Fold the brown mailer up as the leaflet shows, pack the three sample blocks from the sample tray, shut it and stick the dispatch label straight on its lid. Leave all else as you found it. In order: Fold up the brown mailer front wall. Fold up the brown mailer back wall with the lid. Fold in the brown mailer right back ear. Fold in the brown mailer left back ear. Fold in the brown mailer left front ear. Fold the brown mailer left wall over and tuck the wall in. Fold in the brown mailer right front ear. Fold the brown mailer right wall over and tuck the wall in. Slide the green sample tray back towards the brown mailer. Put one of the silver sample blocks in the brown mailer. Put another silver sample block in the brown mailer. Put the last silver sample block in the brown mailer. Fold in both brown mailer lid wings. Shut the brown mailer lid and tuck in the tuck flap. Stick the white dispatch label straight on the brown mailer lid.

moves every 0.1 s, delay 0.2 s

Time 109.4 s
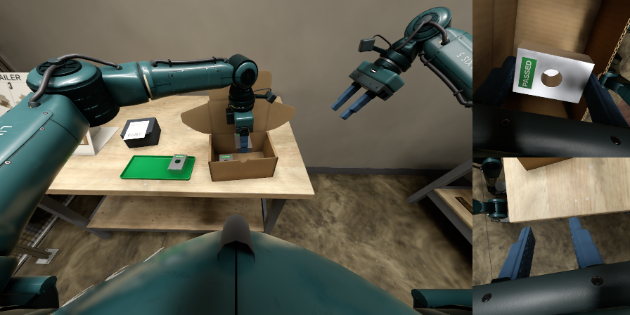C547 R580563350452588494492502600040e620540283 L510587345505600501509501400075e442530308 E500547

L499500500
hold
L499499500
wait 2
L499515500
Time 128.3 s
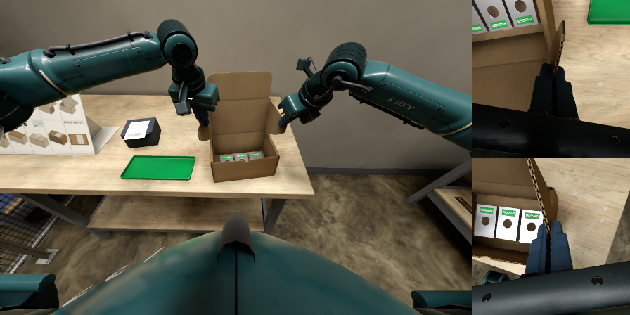C547 R539572349483585549593499535002e613542290 L482570347504596527401499517003e414526300 E500547

R490509494508523502500 L512506494510479498500
R494513493512515503500 L508508492514487499500
R499515493515507502500 L504511490516495500500
R503516493517501501500 L502512489517500501500
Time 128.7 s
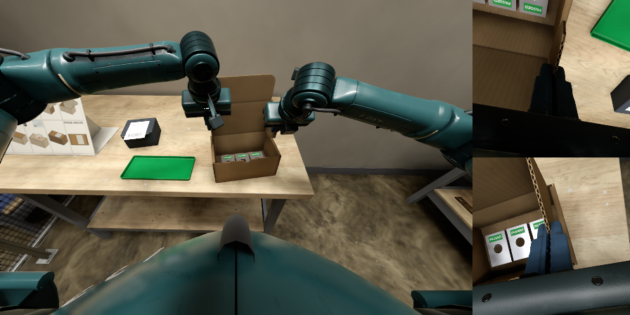C547 R534574346497579561600501504002e608544294 L486572345494592538401500485003e418525302 E500547

R504516495516499500500 L500513490516502502500
R503510497510499499500 L500509493509502501500
L500505498502501499500
hold
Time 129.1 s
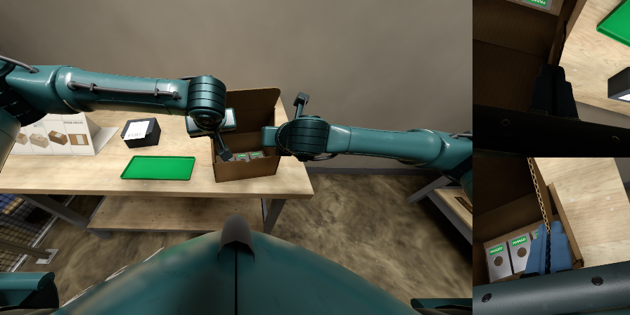C547 R534580342496559581600504502002e611552290 L487576340490577563402502482003e418526303 E500547

R501501502499501499500
L499502499498501499540
R501501502499500499500 L499501498498501499540
R502502502499499498500 L499497495498502499540
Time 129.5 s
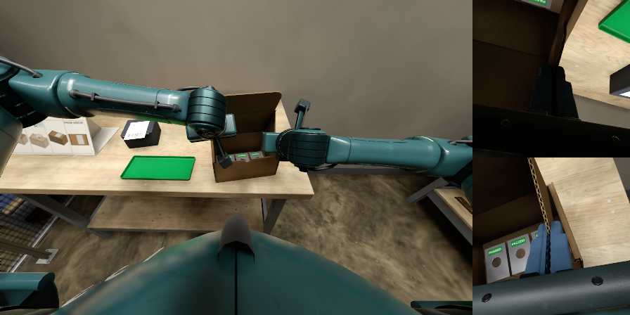C547 R534580342496558581600504502002e611552290 L487576340491577564402502483003e418526303 E500547

R503502502500498498500 L495485487496510502540e487488491
R503502502500497498500 L490475480492519506535e476480484
R503502502500498498500 L489470485490524508500
R502502502500498498500 L490469497490525508500
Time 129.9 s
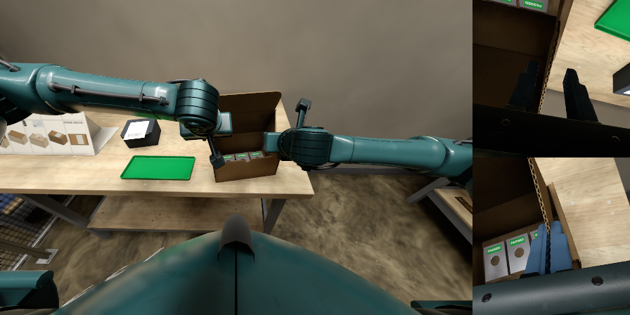C547 R534580342494558581600503506002e613551289 L485571334497580560400498498039e412522299 E500547

R502502502 L491469510490525508500
L492470517490525509500
L492470519490526509500
L493470519490526509500
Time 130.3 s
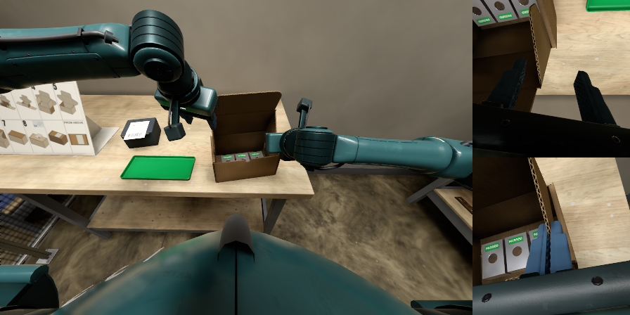C547 R535580342493558581600501508002e614551288 L481559336506587548406489531056e406518294 E500547

L495474519490526509500
L497479518491526509500
L500487516491526509500
L504493515491526509500
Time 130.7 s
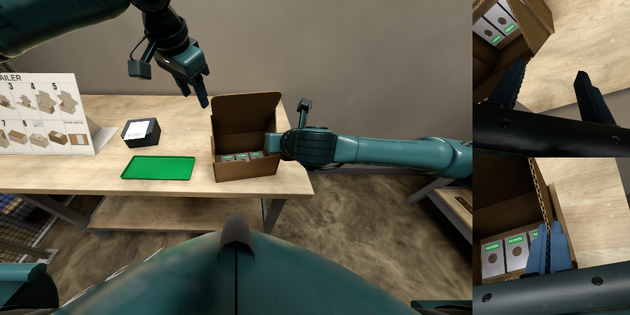C547 R535580342493558581600501508002e614551288 L479547343509595531427485567056e408514294 E500547

L507499515490526509500
L510502514491524508500
L517505512493520507500e535496511
L526505510495516506500
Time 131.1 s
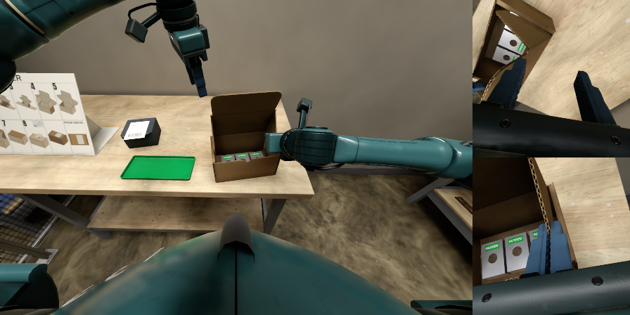C547 R535580342493558581600501508002e614551288 L482544350505599512464491593056e422513301 E500547

L536505507497510504500
L542507505498506502500
L542507503500504501500
L537507500501503501500
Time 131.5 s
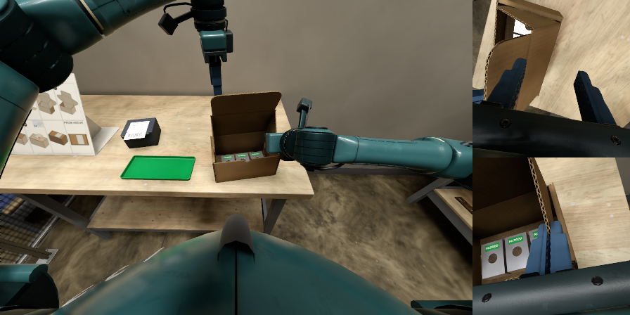C547 R535580342493558581600501508002e614551288 L496546353500600505481495598056e441513305 E500547

L523508492504502501500
L511510484509501502500e488496498
L503511481512500502500
L503514482513500502500
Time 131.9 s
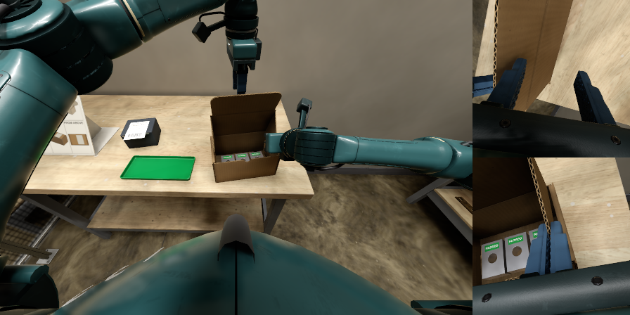C547 R535580342493558581600501508002e614551288 L507550350497599512484488598056e447513305 E500547

L502519485514500502500
L502522488514500502500
L501525493513501502500
L500525498512501502500
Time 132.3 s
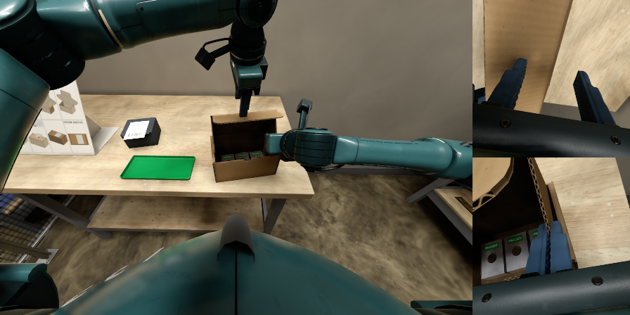C547 R535581342493558581600501508002e614551288 L508556344494594533484466593055e440512304 E500547

L499517500507500502500
L500508500502500501500
L500503500
hold
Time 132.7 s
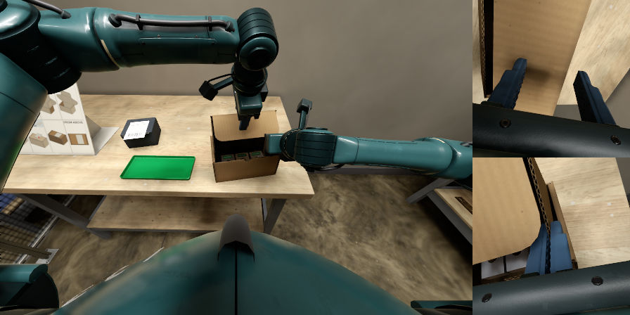C547 R535581342493558581600501508002e614551288 L508562343493589544486455588056e439513305 E500547

R501499502500501499516
hold
hold
hold
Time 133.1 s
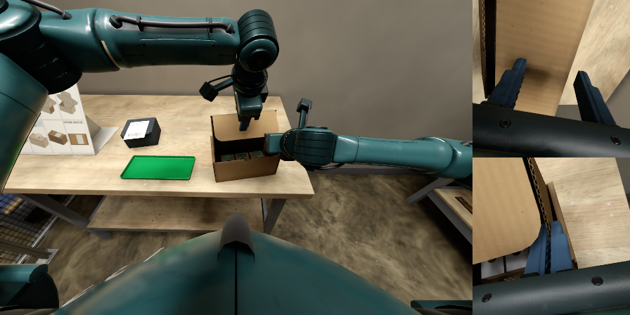C547 R535580342493559581600501508007e614551288 L508563343493590544486455588056e439513305 E500547

R499499498
R500491487
R504483478499500500500 L499502501
R517484483494500499500e516484488 L499506501
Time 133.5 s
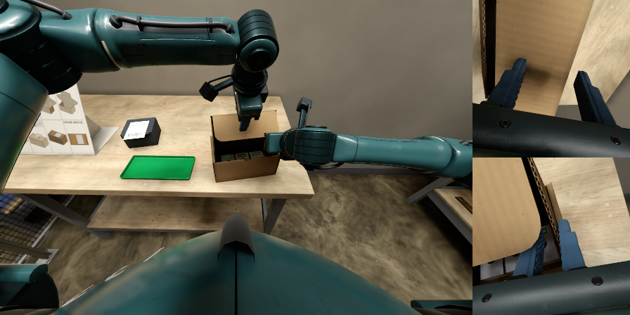C547 R535579340494558581600501507018e614550288 L508563343493590544486456589056e439513304 E500547

R530490494489500498500e523480479 L499512500
R540494504485500497500 L499518499501500500500
R542495508484500498500 L500522498
R527497506489499499500 L499524499502500501500e501506502
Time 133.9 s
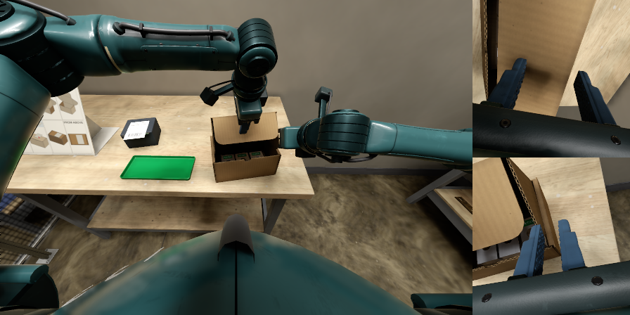C547 R547574337496570572600499507018e622543280 L508567343493589544486455588056e438515305 E500547

R510499502 L499525499
R501500501499500500500 L500526497
L500525495
R500501500 L500521494497500500500
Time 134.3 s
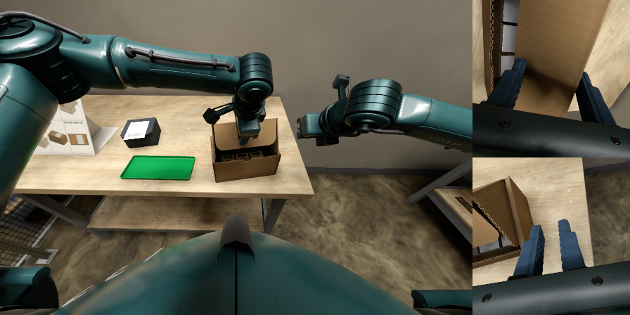C547 R554573338496576564600499508018e626541275 L508577341492588546486453587057e439519306 E500547

L500517493491500499500
L501512493482499497500
L501509493475499496500
L500509492474500496500
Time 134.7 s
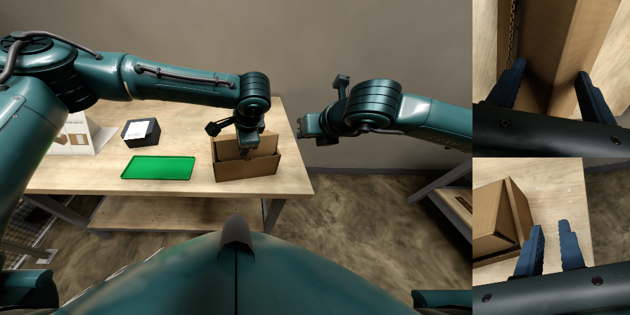C547 R554573338496576564600499508018e626541275 L509583338494594535485465592058e438523307 E500547

L501511491475500496500
L501516491479500497500
L501519493485500498500
L500513495492500499500
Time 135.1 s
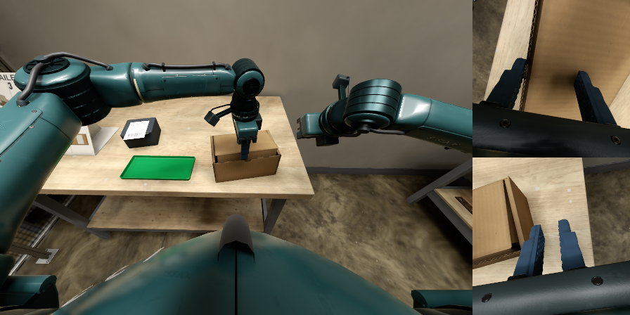C547 R554573338496577564600499508018e626541275 L509586335499600504484496599057e439529308 E500547

hold
hold
R502490517489498499516 L499493498498500500475e502492500
R505479533479496498500 L498481498e500487499
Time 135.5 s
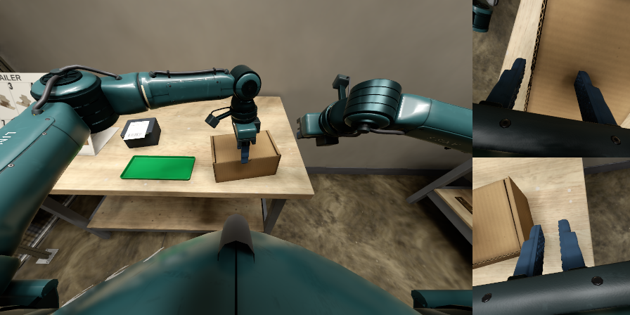C547 R554573338496576564600499508018e626541275 L509590334501600495484505599057e439533309 E500547

R504472538476494498500 L492471503501500500500
R503474534477494499500 L485470505504499501500
R502482521485497500500 L470479511509499502500
R501493508495499500500 L456492517515500503500
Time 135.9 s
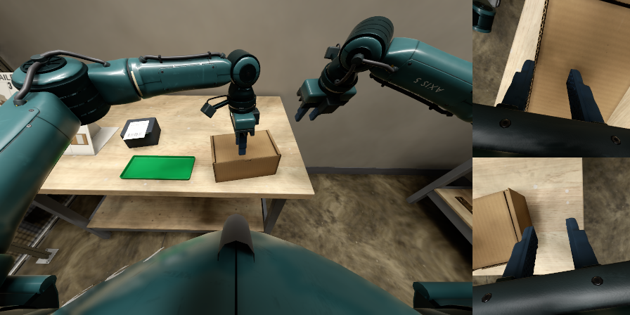C547 R556563353495594535599499515034e615534288 L506579334500600497484503599032e436527308 E500547

L448499519518500504500
L447500520518499504500e455493483
L446500520518499504500e458494481
L449500519518499504500e459497479
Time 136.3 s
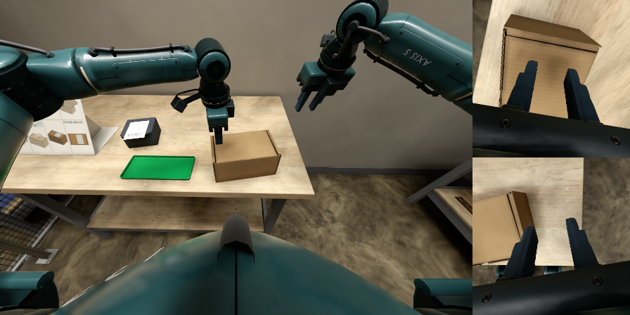C547 R556561355495595530599500516034e613533290 L485577342495597522483478596032e418523302 E500547

L467500512511499503500e476501487
L488500504504500501500
L499500501
hold
